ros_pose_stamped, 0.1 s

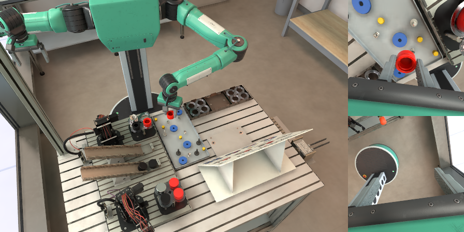R 295 -449 1169, -1 -1 -100, 0 -100 1, 110. L 521 129 907, 0 1 -100, -56 -83 -1, 39. Base. Camera 1331 -14 1926, -61 12 -78, 21 98 -1
right_pose: {position: {x: 0.2947, y: -0.4491, z: 1.1685}, orientation: {x: 1.000, y: 0.000, z: -0.006, w: 0.004}}
right_gripper: {position: 0.1100}
left_pose: {position: {x: 0.5209, y: 0.1287, z: 0.9073}, orientation: {x: -0.957, y: 0.290, z: 0.002, w: 0.004}}
left_gripper: {position: 0.0389}
base: {forward: 0.0000, left: 0.0000, turn_left: 0.000}

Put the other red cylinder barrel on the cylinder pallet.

left_pose: {position: {x: 0.5145, y: 0.0831, z: 0.9306}, orientation: {x: -0.963, y: 0.269, z: 0.004, w: -0.001}}
left_gripper: {position: 0.0280}
